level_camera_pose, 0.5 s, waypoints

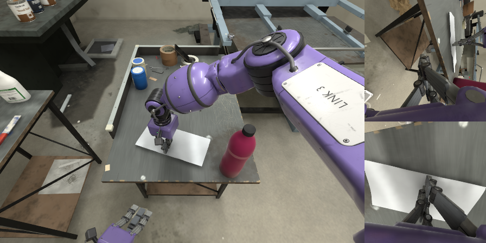R -60 629 380, 6 100 -3, -94 7 34, 0. L -142 653 125, 28 58 77, 20 -82 54, 0. Camera 1377, 0 78 63, 100 0 0
R485657345506600497406507534000 L464663281528558577520418554000

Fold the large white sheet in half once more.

R485661345506600497411507546000
